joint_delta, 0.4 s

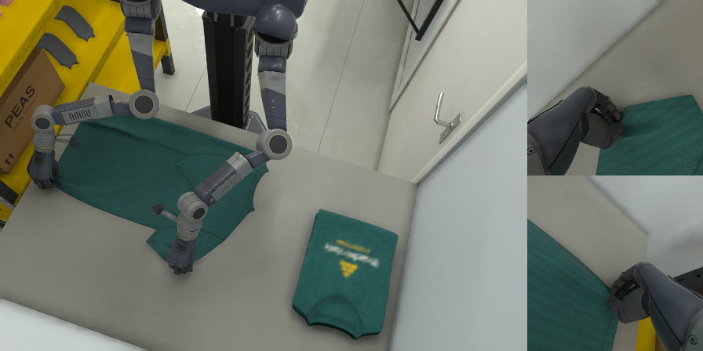R joints -15 56 81 74 -22 -69 -63, 584 -370 14, 1 0 -100, 100 0 1, 0, tips 17 45 119, 20 60 124, 4 61 123, -12 60 122, -28 62 109. L joints 16 64 -75 46 39 -51 39, 702 124 14, 0 0 -100, -100 0 0, 6, tips 16 -40 121, 21 -59 124, 4 -63 124, -12 -61 122, -27 -62 109. Torso joints 567. Base. Camera 948 387 1409, -40 -7 -91, -30 95 6

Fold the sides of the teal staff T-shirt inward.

R496495503507502496497499t502517493i500486496m501493499r500498500l500498500 L505494501511494493503494t501488495i499507498m500505499r500502500l500502500 B500500500
